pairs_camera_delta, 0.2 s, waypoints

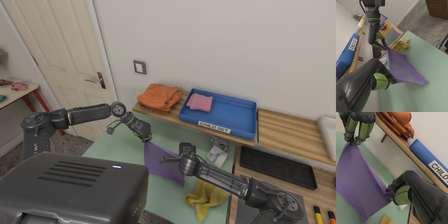R 71 221 803, 1 60 80, 8 -80 60, 0, tips 15 38 125, 25 49 125, 4 50 127, -12 47 121, -28 49 110. L -125 151 848, 6 65 76, -92 -26 29, 0, tips 9 -52 122, 18 -43 123, 4 -56 128, -12 -46 120, -28 -49 109. Base. Camera 923, 0 -75 -67

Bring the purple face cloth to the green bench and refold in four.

R: position x=+4 y=+8 z=+20 rotation rx=+0.7 ry=-0.2 rz=-0.1 thumb thumb_x=+3 thumb_y=+23 thumb_z=-9 index index_x=-5 index_y=-12 index_z=-5 middle middle_x=+1 middle_y=-9 middle_z=-4 ring ring_x=+0 ring_y=+0 ring_z=+0 little little_x=+0 little_y=+0 little_z=+0 | L: position x=+4 y=+6 z=+21 rotation rx=+4.0 ry=+0.8 rz=-0.9 grip=+1 thumb thumb_x=+8 thumb_y=-15 thumb_z=-6 index index_x=+2 index_y=+7 index_z=-4 middle middle_x=+1 middle_y=+13 middle_z=-6 ring ring_x=+0 ring_y=+0 ring_z=+0 little little_x=+0 little_y=+0 little_z=+0 | base forward=+0 left=+0 turn_left=+0.0
